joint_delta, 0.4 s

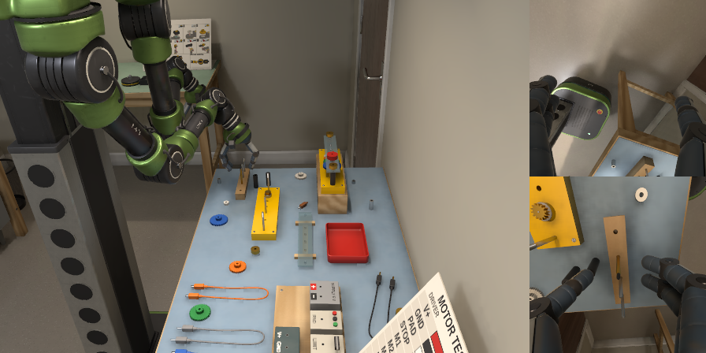R joints -77 29 72 -39 -90 -107, 278 321 100, 0 0 -100, -100 1 0, 53, tips 0 -36 146, 12 34 147, -12 34 147. L joints 99 5 108 40 -102 113, 80 642 115, -1 -1 -100, 94 33 -1, 126, tips 0 75 145, 12 -74 147, -12 -74 147. Torso joints 626. Base. Camera 499 -1005 851, -9 85 -51, 100 7 -5

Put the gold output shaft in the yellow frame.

R501495485504522510469t500515500i500486500m500486500 B500500500
